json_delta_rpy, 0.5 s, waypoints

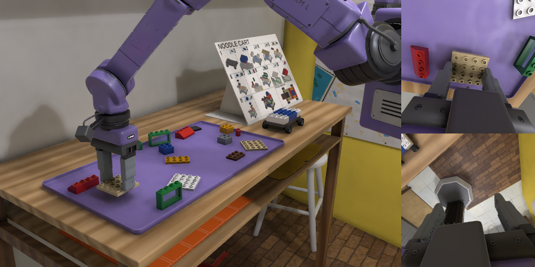R 401 -255 303, 0 0 -100, 0 -100 0, 94. L 341 639 48, 0 0 -100, -91 -42 0, 57. Camera -408 861 424, 82 -47 -34, -49 -87 0

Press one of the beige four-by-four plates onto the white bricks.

{"right": {"position": {"x": 0.0, "y": -1.5, "z": -0.4}, "rotation": {"roll": 0.1, "pitch": 0.0, "yaw": -0.1}}, "left": {"position": {"x": 45.4, "y": -138.3, "z": 36.2}, "rotation": {"roll": 0.1, "pitch": 0.0, "yaw": 20.4}, "grip": 0.50}}
